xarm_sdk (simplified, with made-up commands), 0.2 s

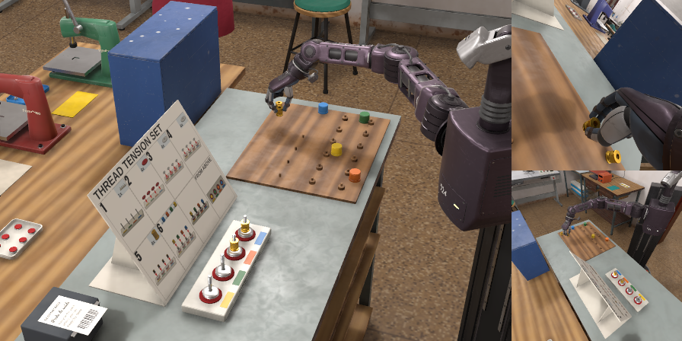R 318 -672 66, 0 0 -100, 97 -22 0, 13, tips 13 27 104, 19 52 105, 5 53 105, -8 33 50, -18 33 45. Base. Camera 834 1130 1127, -19 -80 -57, -97 25 -2
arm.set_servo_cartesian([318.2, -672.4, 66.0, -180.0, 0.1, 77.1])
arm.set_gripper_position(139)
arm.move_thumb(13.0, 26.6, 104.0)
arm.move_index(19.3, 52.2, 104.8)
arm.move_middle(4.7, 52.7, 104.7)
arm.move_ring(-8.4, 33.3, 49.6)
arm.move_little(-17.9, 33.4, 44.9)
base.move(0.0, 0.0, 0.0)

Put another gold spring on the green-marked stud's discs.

arm.set_servo_cartesian([318.7, -672.5, 65.6, -180.0, 0.0, 76.7])
arm.set_gripper_position(0)
arm.move_thumb(13.2, 36.0, 101.4)
arm.move_index(18.6, 47.8, 103.6)
arm.move_middle(4.7, 47.3, 102.7)
arm.move_ring(-8.5, 33.8, 48.8)
arm.move_little(-17.9, 34.4, 43.5)
